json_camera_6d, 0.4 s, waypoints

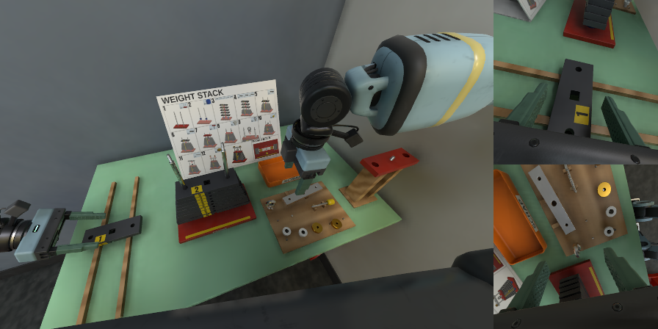R 121 31 419, 0 66 75, 15 75 -65, 74. L -418 182 458, 81 15 57, 31 71 -63, 74. Base. Head -7 49. Camera 518, 0 -66 -75
{"right": {"position": [0.121, 0.031, 0.419], "rotation": [0.988, -0.118, 0.099, 0.154, 0.745, -0.649], "gripper": 0.074}, "left": {"position": [-0.418, 0.182, 0.458], "rotation": [0.503, -0.685, -0.528, 0.313, 0.713, -0.627], "gripper": 0.074}, "base": [0.000, 0.000, 0.000], "head": [-0.121, 0.850]}

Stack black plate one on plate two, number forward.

{"right": {"position": [0.121, 0.031, 0.418], "rotation": [0.988, -0.118, 0.099, 0.154, 0.746, -0.648], "gripper": 0.074}, "left": {"position": [-0.411, 0.198, 0.478], "rotation": [0.504, -0.685, -0.526, 0.313, 0.713, -0.627], "gripper": 0.074}, "base": [0.000, 0.000, 0.000], "head": [-0.121, 0.850]}
